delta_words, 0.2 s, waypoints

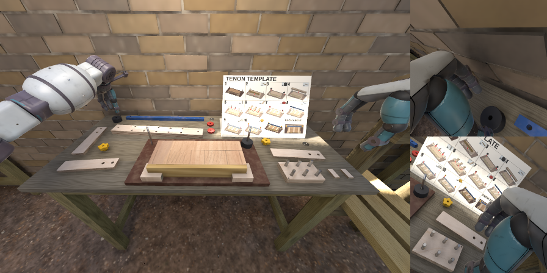R 393 211 292, 0 100 0, 1 0 100, 59, tips 22 18 153, 30 97 154, 5 98 154. L -532 344 725, 0 100 0, 83 0 -55, 65, tips 21 -15 153, 30 -101 155, 6 -101 154. Camera 426, 0 60 80, 100 0 0

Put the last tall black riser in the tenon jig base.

R right 0 open 1t500500500i500500500m500500500 L down 7 away 1 open 1t500500500i500500500m500501500
